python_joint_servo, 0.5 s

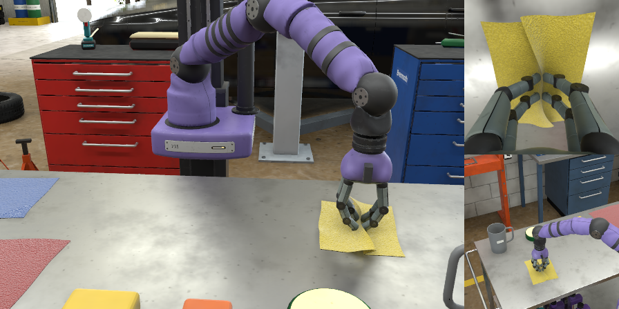R joints -42 58 -5 61 4 61 -44, 550 413 866, 0 0 -100, 14 99 0, 0, tips 18 -8 147, 18 9 147, -18 7 147, -18 -10 147. Torso joints 529. Camera 1342 229 1305, -93 -8 -36, -8 100 0
arm.servo_j([-0.739, 1.012, -0.081, 1.064, 0.077, 1.066, -0.773])
arm.gripper.move(0.000)
arm.move_thumb(0.018, -0.008, 0.147)
arm.move_index(0.018, 0.009, 0.147)
arm.move_middle(-0.018, 0.007, 0.147)
arm.move_ring(-0.018, -0.010, 0.147)
torso.move(0.529)

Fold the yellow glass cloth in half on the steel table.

arm.servo_j([-0.722, 0.931, -0.066, 1.082, 0.079, 1.115, -0.788])
arm.move_thumb(0.018, -0.004, 0.145)
arm.move_index(0.018, 0.003, 0.145)
arm.move_middle(-0.018, 0.002, 0.144)
arm.move_ring(-0.018, -0.004, 0.144)
